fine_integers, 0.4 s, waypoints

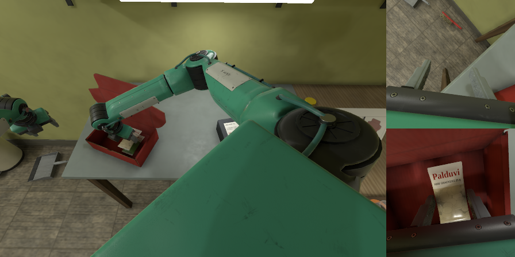R 614 -136 72, 9 -22 -97, -91 -42 1, 57. L 848 103 130, 37 -4 -93, -11 -99 0, 70. Base. Head -43 54. Camera 112 -50 732, 42 -40 -81, -69 -73 0
61427,-13594,7189,25121,-16107,2932,5733,84826,10253,13045,30555,-1653,5908,6997,0,0,0,-7557,9405

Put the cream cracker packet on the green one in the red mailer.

61573,-13731,3789,25202,-16087,3035,5494,84812,10252,13039,30554,-1651,5915,6997,42,4,1,-7445,9378
